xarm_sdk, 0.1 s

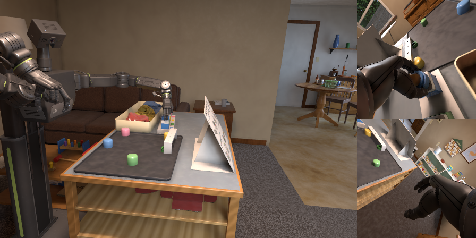R 384 -473 333, 0 0 -100, 96 29 0, 56, tips 13 5 105, 20 74 105, 5 74 105, -9 34 55, -18 33 50. L 605 323 104, 0 1 -100, -29 96 1, 42, tips 13 -10 105, 20 -65 105, 5 -66 105, -8 -34 49, -18 -33 44. Base. Camera 839 -1154 521, -10 96 -27, 99 11 4
right.set_servo_cartesian([384.3, -472.9, 332.5, -179.9, 0.1, 107.1])
right.set_gripper_position(593)
right.move_thumb(12.9, 4.8, 104.7)
right.move_index(20.3, 73.5, 105.4)
right.move_middle(5.1, 73.8, 105.2)
right.move_ring(-8.6, 33.6, 55.1)
right.move_little(-17.9, 32.8, 49.8)
left.set_servo_cartesian([604.6, 322.5, 104.4, 179.7, 0.2, -163.4])
left.set_gripper_position(446)
left.move_thumb(13.4, -10.4, 104.5)
left.move_index(20.0, -64.9, 105.3)
left.move_middle(4.9, -65.6, 105.2)
left.move_ring(-8.3, -33.8, 49.0)
left.move_little(-18.1, -33.3, 44.0)
base.move(0.0, 0.0, 0.0)

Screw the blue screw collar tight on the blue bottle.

right.set_servo_cartesian([384.0, -472.7, 332.7, -179.9, 0.1, 107.1])
right.set_gripper_position(595)
right.move_thumb(13.0, 4.8, 104.7)
right.move_index(20.3, 73.5, 105.3)
right.move_ring(-8.7, 33.8, 55.2)
right.move_little(-17.5, 33.0, 49.7)
left.set_servo_cartesian([604.4, 322.1, 103.9, 179.6, 0.2, -154.9])
left.set_gripper_position(465)
left.move_thumb(13.4, -9.4, 104.5)
left.move_index(20.0, -66.9, 105.3)
left.move_middle(4.9, -66.5, 105.0)
left.move_ring(-8.4, -33.9, 50.1)
left.move_little(-18.0, -33.4, 45.2)
